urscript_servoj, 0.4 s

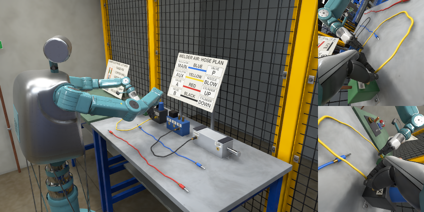R joints 73 7 -55 49 78 -66 -68, 628 -25 901, 25 0 -97, -1 100 0, 0, tips 18 35 124, 17 54 125, 7 44 63. L joints 75 26 -64 55 96 -66 -79, 627 158 900, 25 0 -97, 1 100 0, 0, tips 18 -36 125, 16 -54 126, 6 -44 63. Torso joints 300. Base. Camera -212 -1329 1534, 53 78 -34, 82 -57 -2
servoj([1.2715, 0.1302, -0.9577, 0.8484, 1.3558, -1.1473, -1.1901]) # right
rq_move(255) # right
set_thumb([0.018, 0.035, 0.124]) # right
set_index([0.017, 0.054, 0.125]) # right
set_middle([0.007, 0.044, 0.063]) # right
servoj([1.3072, 0.4588, -1.1169, 0.9521, 1.6837, -1.1451, -1.3730]) # left
rq_move(255) # left
set_thumb([0.018, -0.036, 0.125]) # left
set_index([0.016, -0.054, 0.126]) # left
set_middle([0.006, -0.044, 0.063]) # left
set_torso([0.300])
set_base([0.000, 0.000, 0.0000])

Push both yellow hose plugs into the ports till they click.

servoj([1.3035, 0.0877, -0.9435, 0.7306, 1.3679, -1.1357, -1.2634]) # right
set_thumb([0.016, 0.047, 0.120]) # right
set_index([0.018, 0.043, 0.121]) # right
set_middle([0.007, 0.044, 0.064]) # right
servoj([1.3295, 0.4110, -1.1064, 0.8431, 1.6884, -1.1516, -1.4347]) # left
set_thumb([0.016, -0.051, 0.120]) # left
set_index([0.018, -0.039, 0.120]) # left
set_middle([0.006, -0.045, 0.063]) # left
set_base([0.000, 0.000, -0.0002])
